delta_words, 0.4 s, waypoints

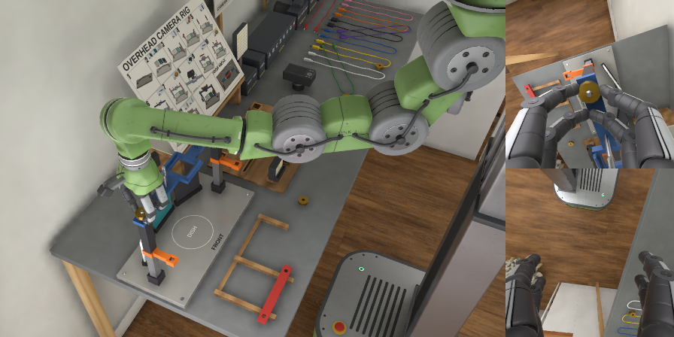R 566 941 1192, 0 100 0, -96 1 26, 126, tips 18 -74 147, 18 74 147, -18 74 147, -18 -74 147. L -223 855 674, -1 100 0, -71 -1 70, 23, tips 18 18 146, 18 -20 146, -18 -6 142, -18 6 141. Base. Camera 1133, 0 73 68, 100 0 0

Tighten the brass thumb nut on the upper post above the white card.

R right 0m500500500r500500500 L right 6 near 15 cw 53 close 15t500490497i500515495m500503499r500497499 B500500500
